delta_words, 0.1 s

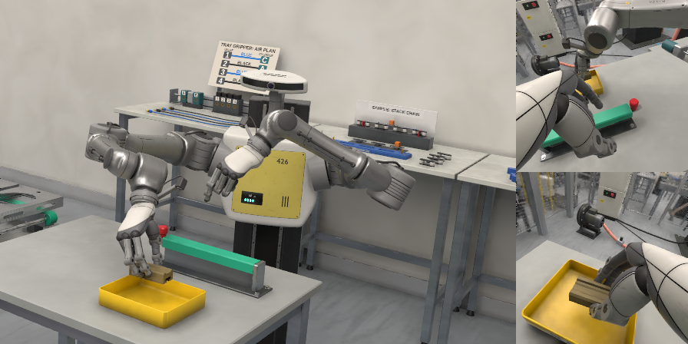R -189 608 1512, 34 92 -19, -47 0 -88, 32, tips 14 25 134, 26 73 135, 7 73 135, -11 47 60. L -64 504 1788, -36 91 20, 50 0 87, 38, tips 12 -13 134, 16 -88 135, 7 -47 80, -11 -43 71. Camera 693, 2 24 97, 100 -8 0

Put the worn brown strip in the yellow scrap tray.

R down 7 close 14t503532490i498483495m499485494r500500500 L right 0 open 1t499500500i500500500m500500500r500500500
